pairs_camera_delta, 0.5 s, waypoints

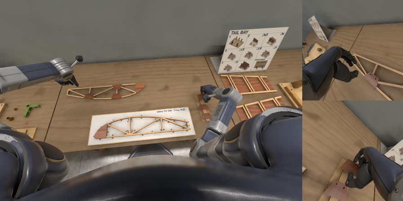R 355 -28 769, 0 45 89, -13 -88 45, 22, tips 17 21 107, 17 71 108, 6 44 65, -10 42 58, -21 41 53. L -473 -105 689, 0 45 89, 87 44 -22, 18, tips 15 -30 124, 24 -64 125, 6 -64 125, -9 -40 66, -21 -39 59. Base. Head -6 63. Camera 718, 0 -45 -89

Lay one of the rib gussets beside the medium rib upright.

R: position x=-57 y=+8 z=-29 rotation rx=+0.0 ry=-14.5 rz=-28.1 grip=-15 thumb thumb_x=+0 thumb_y=+3 thumb_z=-1 index index_x=+0 index_y=-5 index_z=-1 middle middle_x=+0 middle_y=+0 middle_z=+0 ring ring_x=+0 ring_y=+0 ring_z=+0 little little_x=+0 little_y=+0 little_z=+0 | L: position x=+0 y=+0 z=+0 grip=+1 thumb thumb_x=+0 thumb_y=+0 thumb_z=+0 index index_x=+0 index_y=+0 index_z=+0 middle middle_x=+0 middle_y=+0 middle_z=+0 ring ring_x=+0 ring_y=+0 ring_z=+0 little little_x=+0 little_y=+0 little_z=+1 | base forward=+0 left=+0 turn_left=+0.0
